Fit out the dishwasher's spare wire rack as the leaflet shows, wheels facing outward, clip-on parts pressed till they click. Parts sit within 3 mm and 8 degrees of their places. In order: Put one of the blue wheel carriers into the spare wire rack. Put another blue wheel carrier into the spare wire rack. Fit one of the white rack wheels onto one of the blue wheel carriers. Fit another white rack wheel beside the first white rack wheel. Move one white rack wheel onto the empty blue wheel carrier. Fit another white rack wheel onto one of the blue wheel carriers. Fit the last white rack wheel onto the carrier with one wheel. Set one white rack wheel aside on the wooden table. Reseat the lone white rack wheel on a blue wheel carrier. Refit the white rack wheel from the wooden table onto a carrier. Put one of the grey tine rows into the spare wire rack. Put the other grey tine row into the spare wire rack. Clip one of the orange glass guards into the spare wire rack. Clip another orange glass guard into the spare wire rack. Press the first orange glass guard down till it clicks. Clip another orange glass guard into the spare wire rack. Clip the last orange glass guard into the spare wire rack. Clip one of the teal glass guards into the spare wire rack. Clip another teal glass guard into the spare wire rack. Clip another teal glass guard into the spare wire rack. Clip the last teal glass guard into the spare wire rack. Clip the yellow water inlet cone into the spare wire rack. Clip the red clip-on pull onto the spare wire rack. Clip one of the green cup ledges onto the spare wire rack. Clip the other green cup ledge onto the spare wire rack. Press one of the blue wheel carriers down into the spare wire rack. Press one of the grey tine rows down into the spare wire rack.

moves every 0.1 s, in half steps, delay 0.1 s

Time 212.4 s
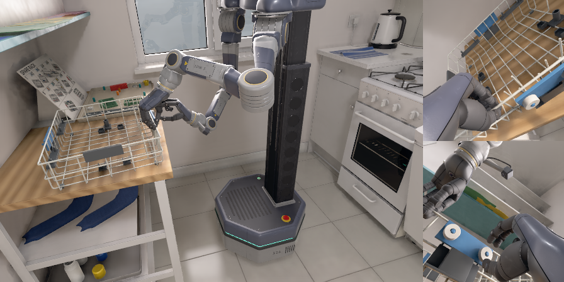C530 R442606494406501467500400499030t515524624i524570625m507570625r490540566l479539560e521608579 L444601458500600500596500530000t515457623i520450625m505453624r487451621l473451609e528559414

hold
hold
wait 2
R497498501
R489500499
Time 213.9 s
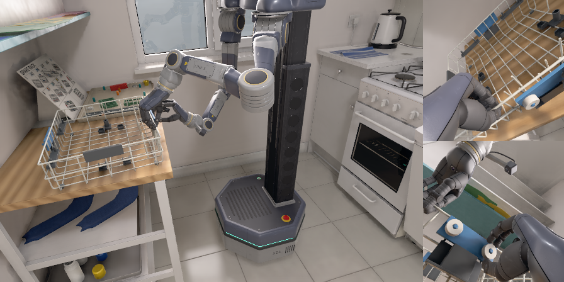C530 R438606493406500467500400499024t515528624i524568626m507567626r490540566l479539560e519608577 L444601458500600500596500530000t515457623i520450625m505453624r487451621l473451609e528559414

Ri500498499m500498499
Rt501506498i499497499m500495498r500500499l500500498
Rt501510497i499496499m499494498r500500497l501500497
Lt498482492m500505497r500501500
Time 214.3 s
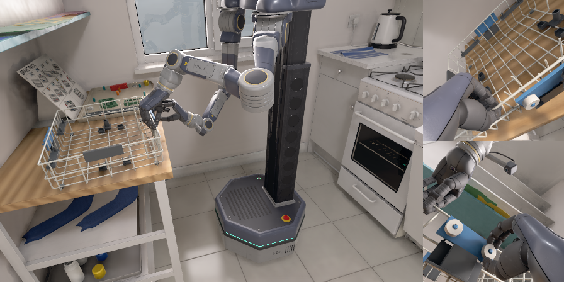C530 R438606493406500467500400499022t515529624i524566625m507566625r490540565l479539559e519608577 L444601458500600500596500530000t515457623i520450625m505453624r487451621l472451609e528559414

Rt501509498i500495499r500500497l501501497
Rm500494498r500500497
Rl500500498
Rr500500497l500500498
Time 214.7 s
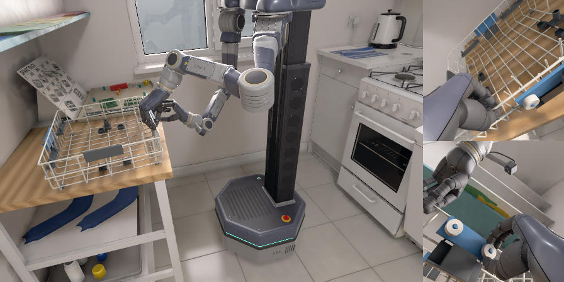C530 R438606493406500467500400499021t515529624i524566626m506565626r490540561l479540555e519608577 L444601458500600500596500530000t515457623i520450625m505453624r487450622l472451609e528559414

hold
Rt500509498r500501497l500501498
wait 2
R505498504r500501498l500501498
R506498505
hold
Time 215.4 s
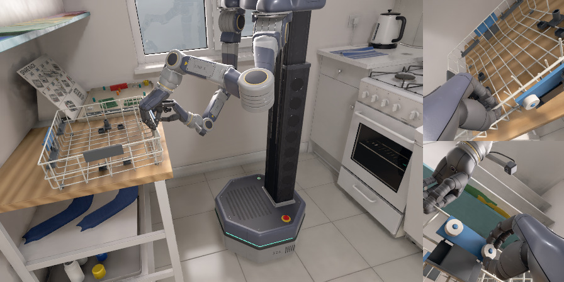C530 R438606494406501467500400499021t515529624i524566626m506565625r490541557l479541552e519608577 L444601458500600500596500530000t515457623i520450625m505453624r487450622l472451609e528559414

Rr499501499
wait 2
R507498503
R509498504
hold
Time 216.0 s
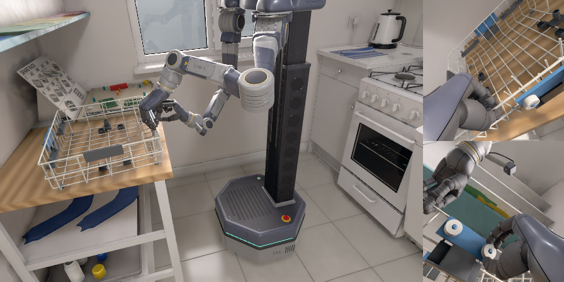C530 R439606494406500467500400499021t515529624i524566626m506565625r490542556l478541551e519608578 L444601458500600500596500530000t515457623i520450625m505453624r487450622l472451609e528559414

hold
R503498504
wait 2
R501496503
R497494501
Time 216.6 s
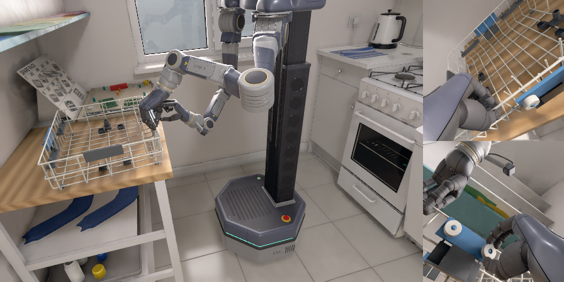C530 R439606494406500467500400499021t515529624i524566626m506565625r490542556l478541551e520608578 L444601458500600500596500530000t515457623i520450625m505453624r487450622l472451609e528559414

R497490501
R501490503
hold
R504496502
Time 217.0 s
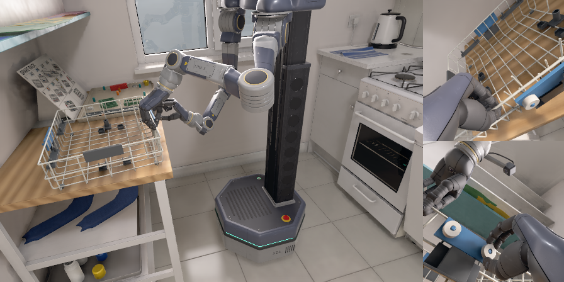C530 R439605494406501467500400499021t515529624i524565626m506565625r490542556l478541551e519608578 L444601458500600500596500530000t515457623i520450625m505453624r487450622l472451609e528559414

hold
hold
R501494503
R501492503
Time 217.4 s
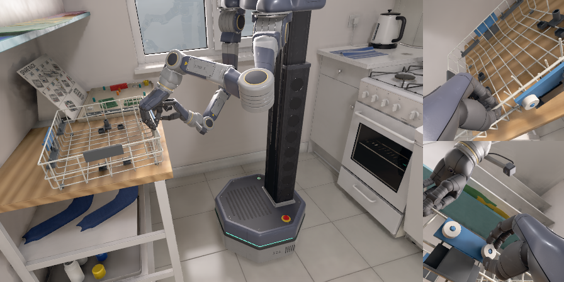C530 R439605494406501467500400499021t515529624i524565626m506565625r490542556l478541551e519608578 L444601458500600500596500530000t515457623i520450625m505453624r487450622l472451609e528559414

R503490504
R503492504
R503494504
Rt500511497i498494498r500501500
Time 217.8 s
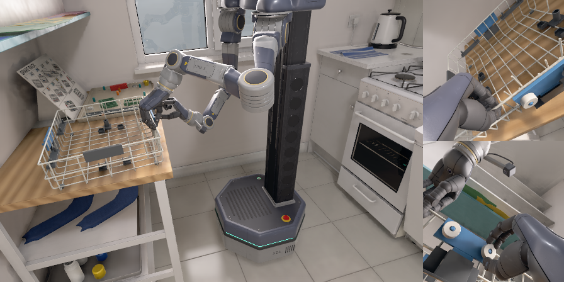C530 R439604494406501467500400499021t515529624i524565626m506565625r490542556l478541551e520608579 L444601458500600500596500530000t515457623i520450625m505453624r487450622l472451609e528559414

Rt500512497
Rt500514496i499493498m500493498
Lt498486494i500514494m500504498r500502499l499501500
Lt499495498i500505498m500501499r500501500
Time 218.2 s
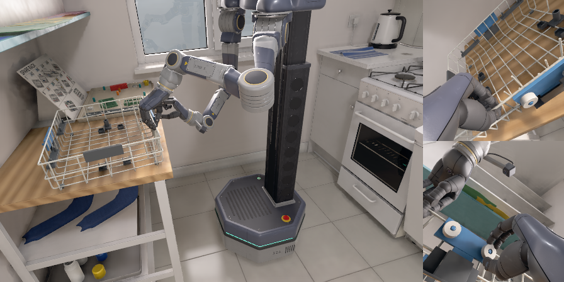C530 R439603494406501467500400499020t515529624i523565625m506565625r490543556l478541551e520608579 L444601458500600500596500530000t515457623i520450625m505453624r487450622l472451609e528559414

Lt500501500i499499500m500499500r500499500l500499500
Lt500502500i499498500m500498500r500497500
Lt499503500i499497500m500497500r500496500l498496500
Lt499504500i500497500m500496500r500496500l499496500
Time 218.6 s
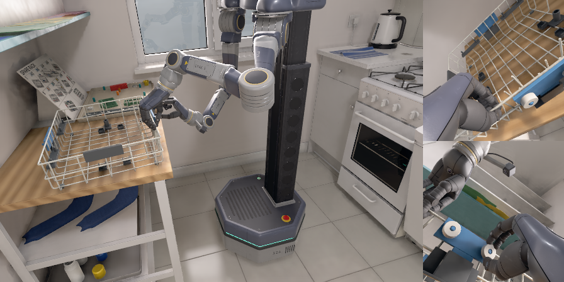C530 R439603494406500467500400499020t514529624i524565625m506564626r490543556l478541551e520608579 L444601458500600500595500530000t516459624i520447626m505451625r487448622l473450609e528559414

Lt499506500i500490500m500490500r501493500l499489500
Lt500505501i501493499m500489500r501492499l501490500
Li501496499m499491500r501495499l500493500
Lt500502501i501500500m499498501l500497500
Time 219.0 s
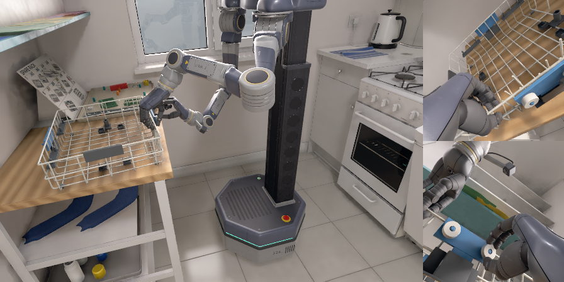C530 R439603494406500467500400499020t514529624i524565625m506564626r490543556l478541551e520608578 L444600458500600500595500530009t515464624i520439626m505441625r487441622l472440609e528559414

Lt500505500i501497500m499497500r500496500l500494500
Lt500510500i500492500m500493500r500491500l500490500
hold
Li500495500
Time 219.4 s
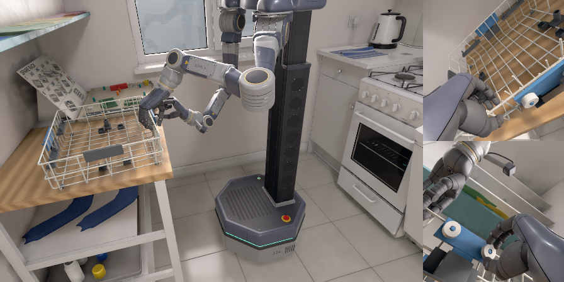C530 R439603494406500467500400499020t514529624i524565625m506564626r490543556l478541551e520608578 L444601458500600500595500530020t515470624i521436625m504435625r488435621l472433609e528559414

hold
hold
L501496503
L501484503
L502468501
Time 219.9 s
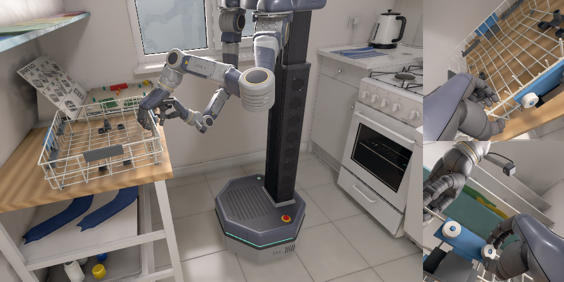C530 R439603494406500467500400499020t514529624i524565625m506564626r490543556l478541551e520608578 L444600458500600500595500530030t515476624i521431625m504431625r488430621l472428609e528559414

R501494503 L504450502
R502492501 L501442507t500499500r500501500l500501500e483468494
R501492503 L494458531500498500500i500501500e462472504
R501492503 L486480553500496500500i500499500e445486518
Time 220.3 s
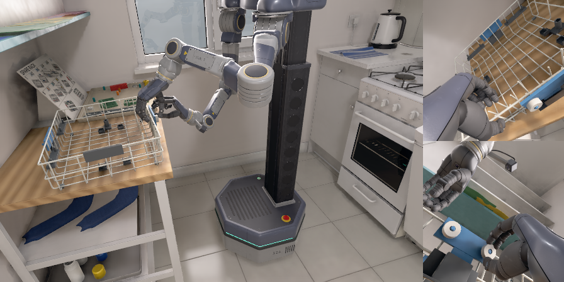C530 R439602494405500467500400500020t514529624i524565625m506564626r490543556l478541551e520608579 L444591458500600500595500530030t515476624i521431625m504431625r488430621l472428609e526554413

R501490503 L482492565500496500500t501494499i500502500m500501500e436494527
R501492503 L481494566500496500500t500499500i500499500m500499500r500501500l500501500e436494531
L483494567500496500500t500495499i500502500m500501500e436494536
L485492564500496500500t500502500m500502500e440492538
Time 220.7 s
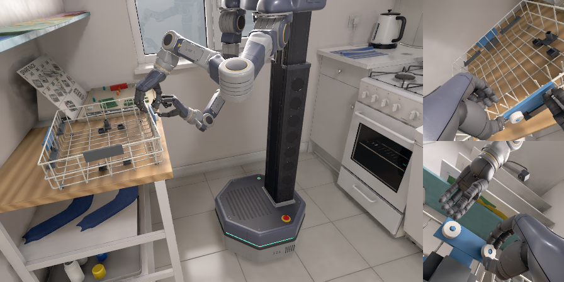C530 R439601494405501467500400499020t514529624i524565625m506564626r490543556l478541551e520609579 L441588471500600500594500533026t515472624i521432625m504431625r488431621l472429609e513552418

L486494551500496500500t500497500i500502500m500501500
L491496538t500503500m500501500
L497498521
Lt500503500
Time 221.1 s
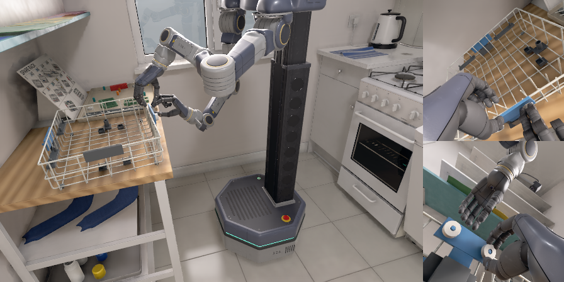C530 R439601494405500467500400499020t514529624i524565625m506564626r490543556l478541551e520609579 L437588482500600500594500535024t515471624i521433625m504432625r488432621l472430609e503551425

hold
hold
hold
R501494503 L501504503t500501500i500499500r500501500l500501500
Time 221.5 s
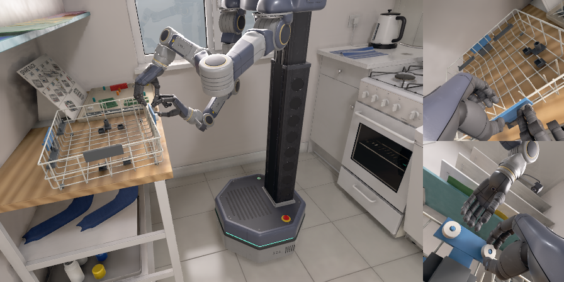C530 R439601494406500467500400499020t514529624i524565625m506564626r490543556l478541551e520609579 L437587482500600500594500535026t515474624i521433625m504433625r488432621l472430609e502551425

R502492501 L502508501t500497500i500502500m500501500r500502500l500502500
R502494501 L502514501t500498500m500502500l500502500
R502494501 L502518501t500498500i500501500m500501500r500503500l500503500
L502520501t501493499i500503499m500502500
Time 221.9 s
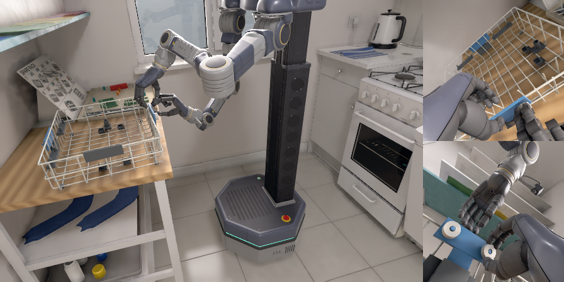C530 R439600494406500467500400499020t514529624i524565625m506564626r490543556l478541551e520609579 L437590482500600500594500535023t515472624i521435625m504434625r488434621l472431609e503552425

L504520502t500501500i501500500m500499500l500502500
L503516504t500497500i500502500m500501500
L501510503t499501501m500502500
Lt500498500i500501500m500501500
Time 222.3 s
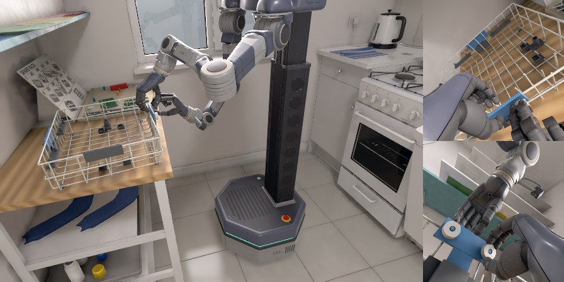C530 R439600494406500467500400499020t514529624i524565625m506564626r490543556l478541551e520609579 L437594482500600500594500535020t515470624i521436625m504434625r488436621l472434609e504555425

L502502501t500500501m500502500
Lt500496499i500501500m500501500r500505500l500505500
Lt500498500i500502500m500503500r500503500l500503500
Lt500496500i500504500m500504500r500504500l500505500
